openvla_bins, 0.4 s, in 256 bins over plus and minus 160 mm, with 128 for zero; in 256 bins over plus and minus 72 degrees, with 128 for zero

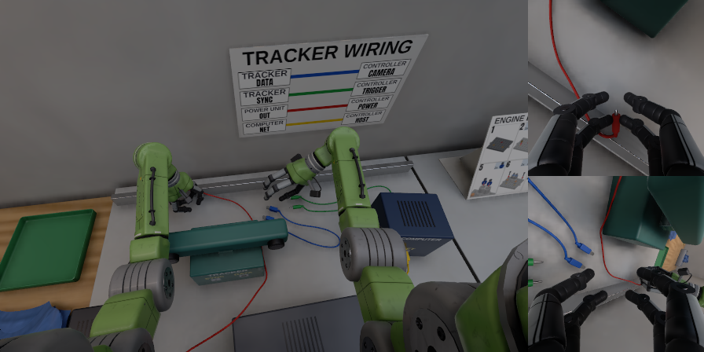R 29 50 798, -70 54 47, -62 -12 -78, 59, tips 18 -38 147, 18 38 147, -18 21 146, -18 -21 147. L -246 87 861, 14 53 84, -75 61 -26, 20, tips 18 18 146, 18 -18 147, -18 -11 144, -18 13 145. Base. Head -6 55. Camera 1666, 0 -57 -82

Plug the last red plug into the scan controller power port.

128 128 128 128 128 128 121 128 128 128 128 128 128 128 128 128 128 128 128 159 118 125 124 108 70 40 128 128 128 128 128 128 128 128 128 128 128 128 128 128 128 128 128
